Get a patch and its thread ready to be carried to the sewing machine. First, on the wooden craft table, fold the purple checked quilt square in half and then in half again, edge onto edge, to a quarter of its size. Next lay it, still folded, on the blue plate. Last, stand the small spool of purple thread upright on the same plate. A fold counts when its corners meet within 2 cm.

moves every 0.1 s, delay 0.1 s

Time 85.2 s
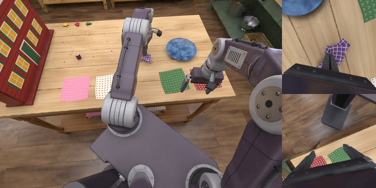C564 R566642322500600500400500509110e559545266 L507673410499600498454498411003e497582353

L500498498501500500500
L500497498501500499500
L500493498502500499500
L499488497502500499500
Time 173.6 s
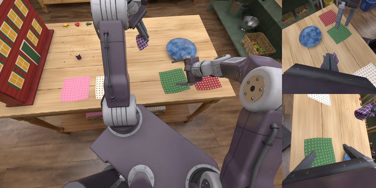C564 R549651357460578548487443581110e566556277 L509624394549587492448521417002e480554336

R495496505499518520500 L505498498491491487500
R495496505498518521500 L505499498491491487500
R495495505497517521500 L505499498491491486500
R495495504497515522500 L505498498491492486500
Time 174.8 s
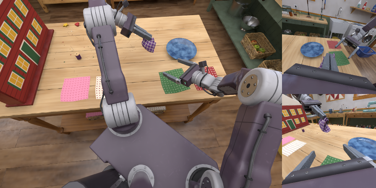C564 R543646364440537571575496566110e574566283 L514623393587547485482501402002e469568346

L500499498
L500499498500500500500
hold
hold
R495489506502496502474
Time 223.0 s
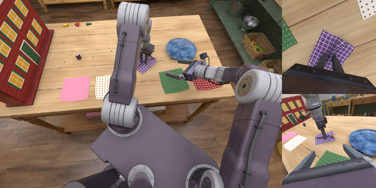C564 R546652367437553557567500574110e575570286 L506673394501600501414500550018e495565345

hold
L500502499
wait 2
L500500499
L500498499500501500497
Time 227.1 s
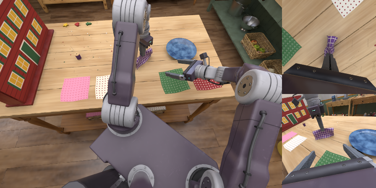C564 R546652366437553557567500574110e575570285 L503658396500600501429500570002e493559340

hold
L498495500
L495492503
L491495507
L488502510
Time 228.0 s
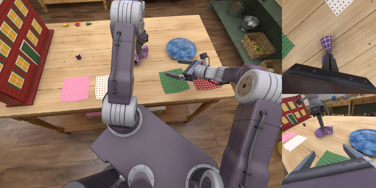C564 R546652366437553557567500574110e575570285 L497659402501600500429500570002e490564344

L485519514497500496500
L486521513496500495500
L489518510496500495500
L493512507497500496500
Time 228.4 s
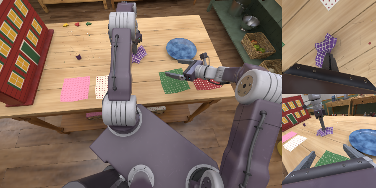C564 R546652366437553557567500574110e575570285 L490669409507600493429510570002e483582354

L496505502
L499501499500500499500
hold
L500499499
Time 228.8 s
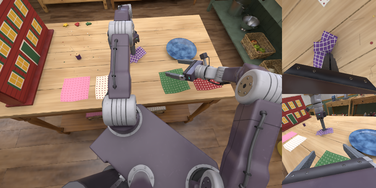C564 R546652366437553557567500574110e575570285 L488671411510599491430513570002e482586355

hold
hold
L502494497502500502500
L505489494504500504500
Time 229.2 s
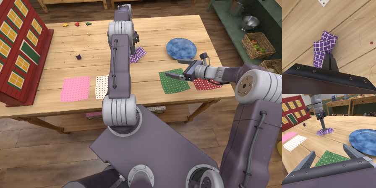C564 R546652366437553557567500574110e575570285 L488671411510599491430513570002e483585355

L508482490505500505500
L511478487505500505500
L513479485504500505500
L514482484503500504500
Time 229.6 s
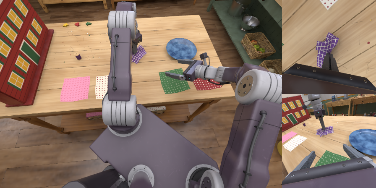C564 R546652366437553557567500574110e575570285 L491665408504600498429504570002e486572350

L514486485
L512490487
L507495492500500500500
hold
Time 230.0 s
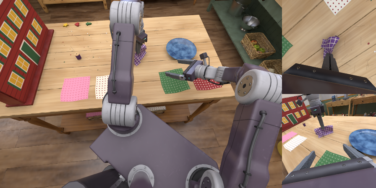C564 R546652366437553557567500574110e575570285 L497659402500600501429499571002e490563344

hold
hold
hold
hold
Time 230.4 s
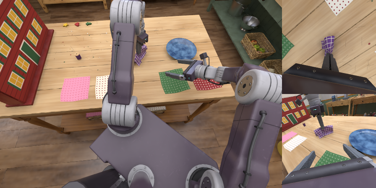C564 R546652366437553557567500574110e575570285 L497659402500600501429499570002e490563344

hold
hold
hold
hold
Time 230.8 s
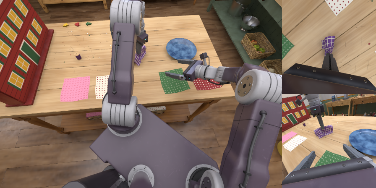C564 R546652366437553557567500574110e575570285 L497659402500600501429499570002e490563344

hold
L506499498501500499500
L512499497502500498500
L515498497503500498500
L515498497503500498500
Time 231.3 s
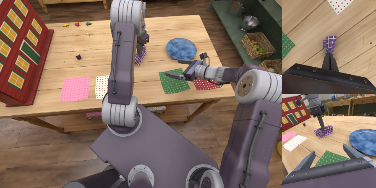C564 R546652366437553557567500574110e575570285 L500659401502600503429499570002e492561342

L514499496
L513499496500500499500
L509499498
hold
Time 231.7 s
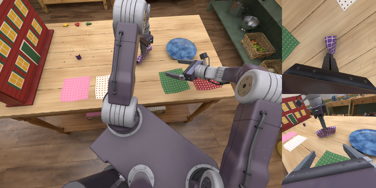C564 R546652366437553557567500574110e575570285 L506659400503600505429499570002e493561342

hold
hold
hold
hold
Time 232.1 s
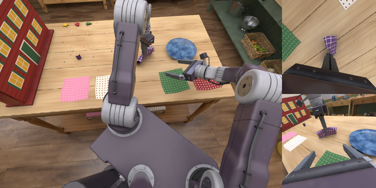C564 R546652366437553557567500574110e575570285 L506659400504600504429500570002e494561342

hold
L499498499497500503500
L497497499495500506500
L493498500495500506500
L489499500496500504500
L485499501
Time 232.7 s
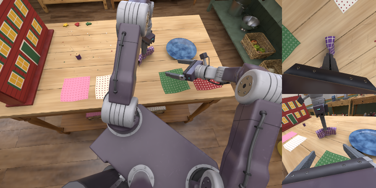C564 R546652366437553557567500574110e575570285 L504659401497600498429499571002e495565344

L485499501499500501500
L491498500
hold
L500499499
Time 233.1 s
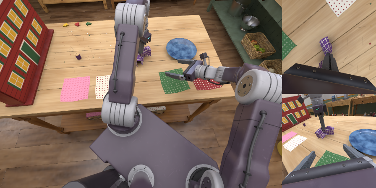C564 R546652366437553557567500574110e575570285 L500659401496600496429500570002e493566345

hold
hold
hold
hold
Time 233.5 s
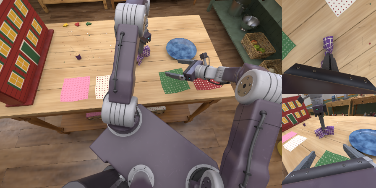C564 R546652366437553557567500574110e575570285 L500659401496600496429500570002e493566345

L496500502502500499500
L491502506503500497500
L488505509503500497500
L487507510503500497500
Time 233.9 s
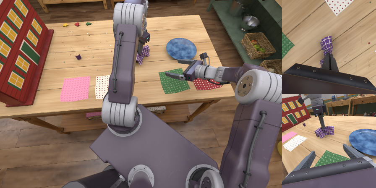C564 R546652366437553557567500574110e575570285 L498659403498600498429500571002e491566346

L486510511501500497500
L486512510499500497500
L486514510497500497500
L487515510497500497500
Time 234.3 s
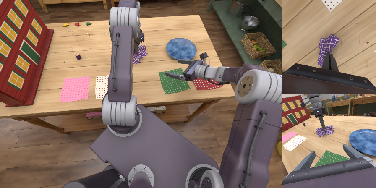C564 R546652366437553557567500574110e575570285 L491665408503600498429503571002e486575351

L489515509497500497500
L491512507498500497500
L495506503
hold
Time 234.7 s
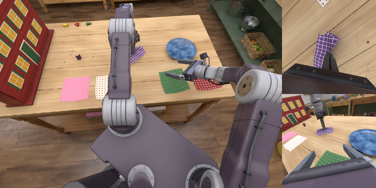C564 R546652366437553557567500574110e575570285 L487670412507600494429509570002e483584354

hold
hold
L495500500502500499500
L489500501504500499500
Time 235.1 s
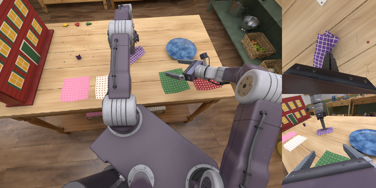C564 R546652366437553557567500574110e575570285 L487671412507600494429510570002e482585355

L486499502505500499500
L486499502504500500500
L486499502
L488499502
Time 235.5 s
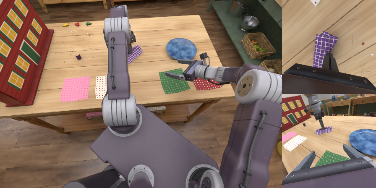C564 R546652366437553557567500574110e575570285 L481671414509600499430507571002e479582354

L493499501
L497499499
hold
hold
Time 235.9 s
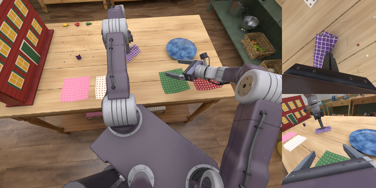C564 R546652366437553557567500574110e575570285 L478671414509600499430506571002e478583354

L500499500500500500510
L498500501
L496500502501500500500
L494499504502500501500
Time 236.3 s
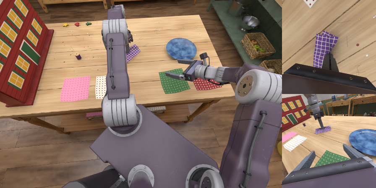C564 R546652366437553557567500574110e575570285 L477671415509600499430506571012e477584354

L491499507503499503500
L488497509503499503512
L491489507503500503500
L495481503
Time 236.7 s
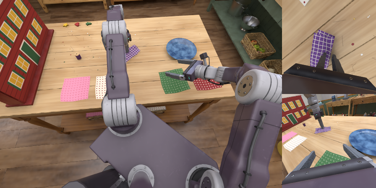C564 R546652366437553557567500574110e575570285 L474671418506600503429502570024e476586355

L498484500501500501500
L499493499
hold
hold
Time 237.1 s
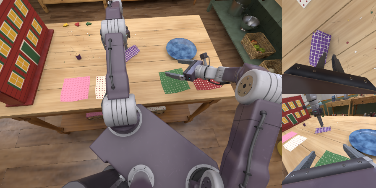C564 R546652366437553557567500574110e575570285 L473666419504600504429500570024e476584354

L503492483498501502486
L506487466497501504476
L510490453498501503500
L511499447499502501500
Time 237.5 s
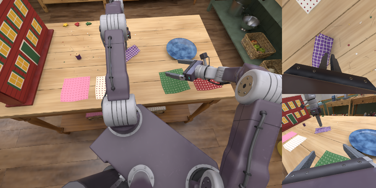C564 R546652366437553556567500574110e575570285 L474664413501600502430499571000e478575350

L508511450499503500500
L505518460
L502519476499501500500
L501515490
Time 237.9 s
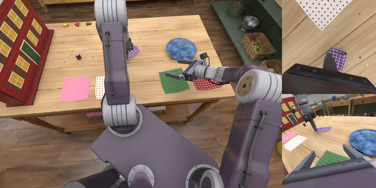C564 R546652367437553556567500574110e575570285 L477669393500600502432499573000e480560342

L500508496
hold
hold
hold
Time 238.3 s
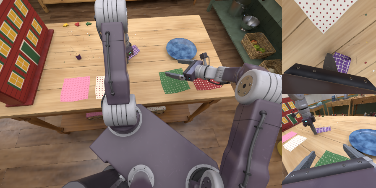C564 R546652366437553557567500574110e575570285 L477672391500600501432499573000e480561343

L500500500500501500500
L499502501500502500500
L499503501
L499502499
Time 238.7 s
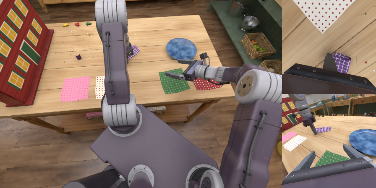C564 R546652366437553557567500574110e575570285 L477673392500600501433499575000e480562343

L498501497500501500500
L495501496500502500500
L493501495500503500500
L493501495500504500500
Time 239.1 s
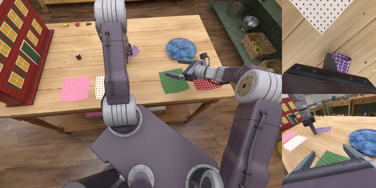C564 R546652367437553557567500574110e575570285 L475673391500600501435499576000e478562343

L493501495500504500500
L493502495499503500500
hold
hold
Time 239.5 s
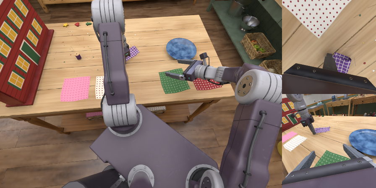C564 R546652367437553557567500574110e575570286 L473673391501600501439499579000e477561343

hold
L499499498
L499496498500496500510
L497493498500479500509
L494491498500461500512
L493493499500459500500
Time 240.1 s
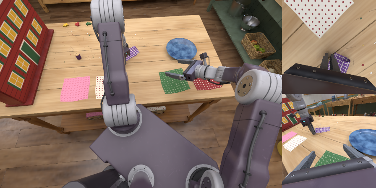C564 R546652366437553556567500574110e575570285 L472672390500600501429500571008e477561342

L494497500500465500508
L494499500500469500500
L494500500500471499500
L496502500500482499500
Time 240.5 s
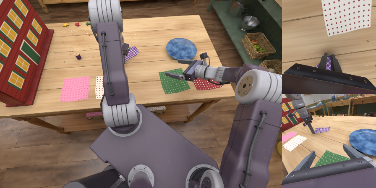C564 R546652366437553557567500574110e575570285 L469670390500600501403500523016e476560342

L499504499500494500500
L500503499
hold
hold
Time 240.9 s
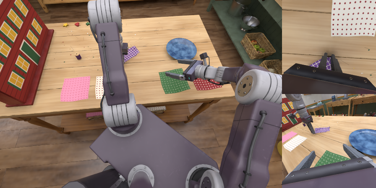C564 R546652366437553557567500574110e575570285 L468672391500600501400500507016e475562343

hold
L500501500500500500497
L499502501
L499503500
L500503499
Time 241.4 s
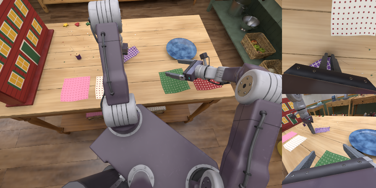C564 R546652366437553557567500574110e575570285 L468673391500600500400500508013e475562343

hold
L500503499
hold
hold
L499503499500500500496
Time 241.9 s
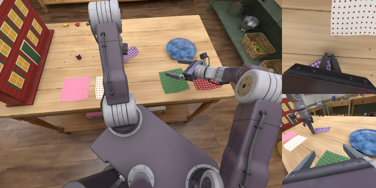C564 R546652367437553557567500574110e575570286 L468673392500600501400500508013e475563344

L498503499500500500493
L497503499
L496503499500500501494
L496503499
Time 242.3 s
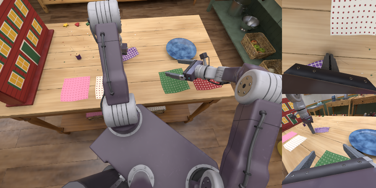C564 R546652367437553557567500574110e575570286 L467673392500600501400500507003e474563344

L496503499
hold
L498503498
hold
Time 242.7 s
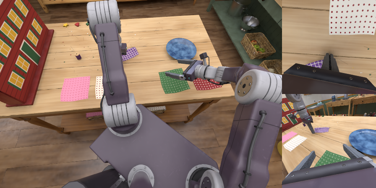C564 R546652367437553557567500574110e575570286 L466673392500600502400500507003e474563344

hold
L499503498499500500500
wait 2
L499500498
L499498498500500500513
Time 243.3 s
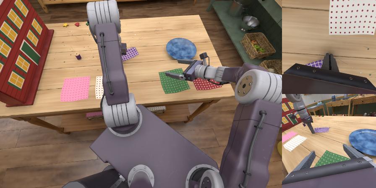C564 R546652367437553557567500574110e575570286 L466673392500600501400500507003e474563344

hold
L500497498
hold
L500497499500500500504
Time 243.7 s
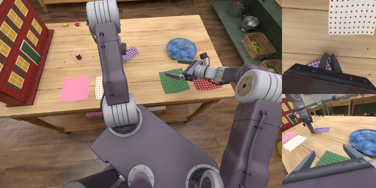C564 R546652366437553557567500574110e575570285 L466672391500600501400500507016e474562343

L500491499
L502481501500497500530
L513471517500482500500
L524465535500465500529
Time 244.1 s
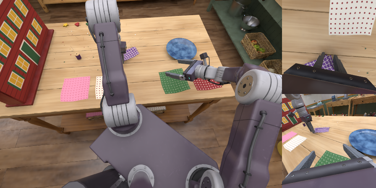C564 R546652366437553557567500574110e575570285 L466669391501600501400500506049e474560341

L529469538499459500500
L526477532500462499500
L516488518500476499500
L506495505
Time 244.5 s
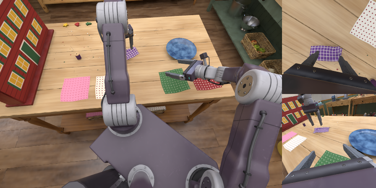C564 R546652366437553557567500574110e575570285 L477655407500600501413500451078e480566346

L501498499501498500500
L500499499501500500500
L501500499500503500488
L506503502500515500500
